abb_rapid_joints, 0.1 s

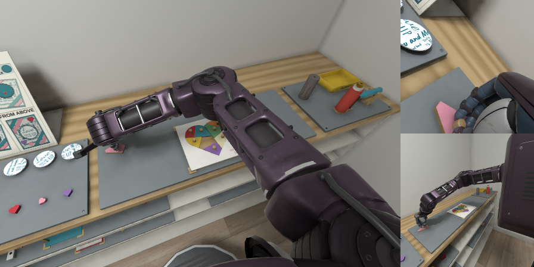R joints 84 6 -106 86 46 -64 84, 538 103 33, 0 0 -100, 98 20 0, 4, tips 13 31 104, 20 49 105, 5 46 105, -8 34 54, -18 33 48. Torso joints 638. Base. Head -22 52. Camera 121 -29 532, 57 -23 -79, -37 -93 0
MoveAbsJ [84.3,6.4,-106.2,86.0,46.5,-64.3,84.2], vmax, fine, tool0;
g_MoveTo 4.3;
Set_thumb [12.7,30.9,104.0];
Set_index [20.1,49.3,105.0];
Set_middle [5.2,46.3,105.2];
Set_ring [-8.2,34.0,53.6];
Set_little [-17.6,32.6,48.2];
Set_torso [638.1];
Set_base [0.0,0.0,0.0];
Set_head [-21.9,52.0];

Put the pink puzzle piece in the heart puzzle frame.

g_MoveTo 0.0;
Set_thumb [13.4,37.8,102.2];
Set_index [19.3,45.4,104.3];
Set_middle [5.0,42.3,103.4];
Set_ring [-8.2,34.0,52.0];
Set_little [-17.6,32.6,46.6];
Set_base [0.0,-0.1,0.0];
